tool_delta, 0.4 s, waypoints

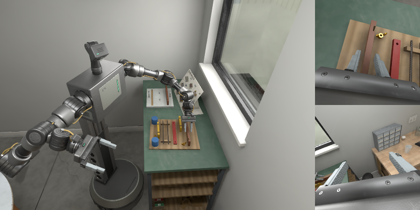R -204 673 497, 93 31 -20, -21 1 -98, 110. L 253 1156 1121, -1 79 -62, -100 -1 1, 36. Base. Camera 1229, 0 62 78, 100 0 0

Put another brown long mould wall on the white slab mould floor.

R500499500 L495500509501500500464 B500500500
